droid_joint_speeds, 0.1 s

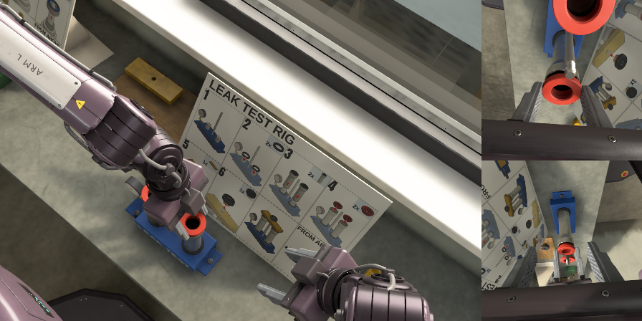R joints -6 105 21 114 -73 50 42, 398 -282 266, 1 59 -81, -100 2 0, 64. L joints 120 12 -106 108 -52 19 108, 396 -101 181, 3 -32 -95, 100 9 0, 48. Torso joints 696. Base. Camera 196 -275 970, 40 21 -89, 61 -79 10

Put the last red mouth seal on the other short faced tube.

[0.00, 0.00, 0.00, 0.00, 0.00, 0.00, 0.00, 0.42, -0.02, 0.00, -0.01, 0.01, 0.01, -0.03, 0.00, 0.65, 0.000, 0.000, 0.000, 0.00]
